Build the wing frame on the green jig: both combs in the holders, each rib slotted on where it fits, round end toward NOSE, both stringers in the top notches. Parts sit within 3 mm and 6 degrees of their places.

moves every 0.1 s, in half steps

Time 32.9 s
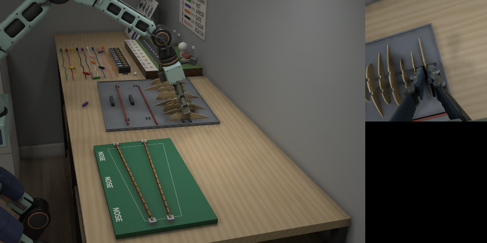C525 R507658623532594508522501402011e407553601

R498522499501500498500
R500514500
R500508500
hold
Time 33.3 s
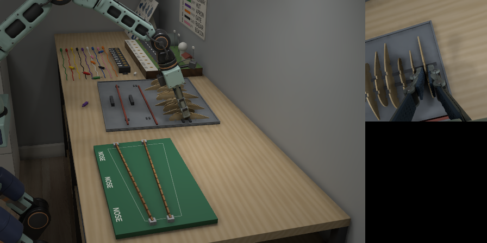C525 R507661623533594509522501402011e408554601

hold
hold
R500500500500500500489
hold
hold
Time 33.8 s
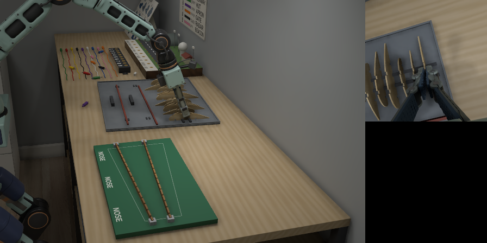C525 R507661623533594509522501402003e408554601

hold
hold
hold
R500492500
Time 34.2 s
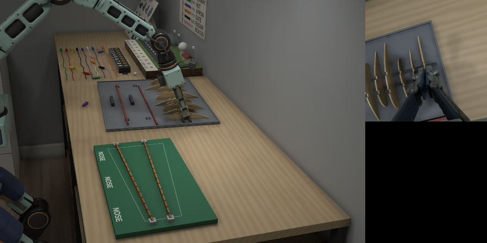C525 R507661623533594509522501402002e408554601

R500480500
R498464495e487486500
R494450484e480478495
R485444465
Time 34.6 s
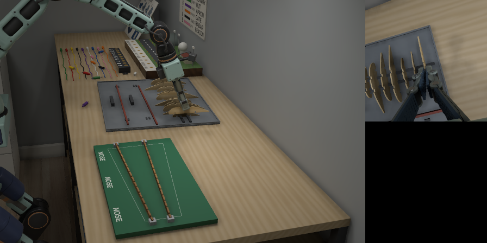C525 R506652621534594509522501403002e405551600

R474446437499498502500
R467456419
R464466411
R463474408500498500500
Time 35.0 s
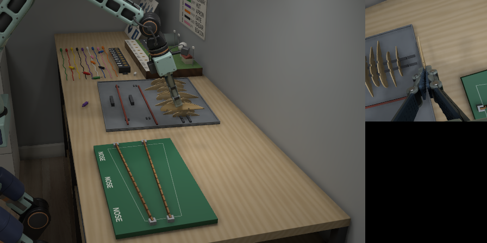C525 R499643603533594509523501403002e397542592

R461478403
R460484400499498502500
R460488405499498502500
R462494406499498502500
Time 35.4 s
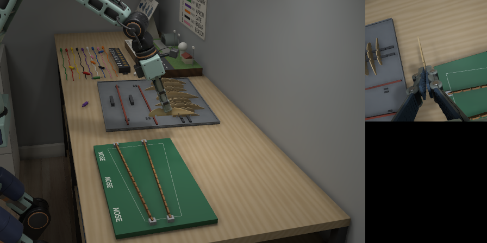C525 R490640582533594509525501403002e389536582

R459498402499498502500
R459504402499496502500
R460508400
R461512403
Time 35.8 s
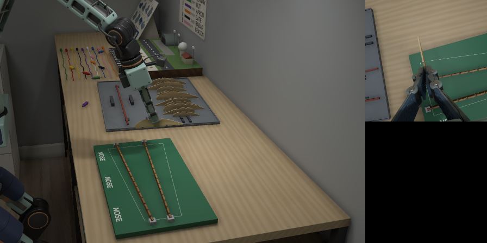C525 R482641563533594510527501404002e384534574

R462516406
R464524411498498499500
R467532419
R474538437
